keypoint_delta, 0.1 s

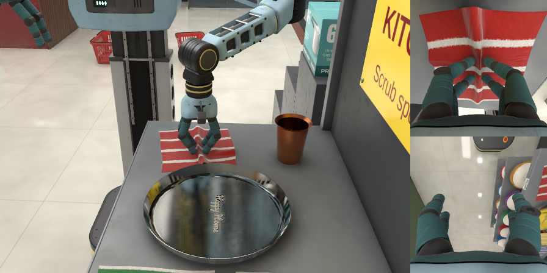R -421 248 870, 0 100 0, 100 0 -6, 112, tips 19 -66 131, 19 66 131, -19 66 131, -19 -66 131. L -14 491 818, 0 100 0, -100 0 -8, 13, tips 19 15 131, 19 -14 131, -19 -15 132, -19 14 131. Camera 507, 0 50 87, 100 0 0

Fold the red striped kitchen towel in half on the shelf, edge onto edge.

R500500500501500499501500499i500500500r500500500 L500495500454500496547500503t500523499i500477499m500473498r500527498
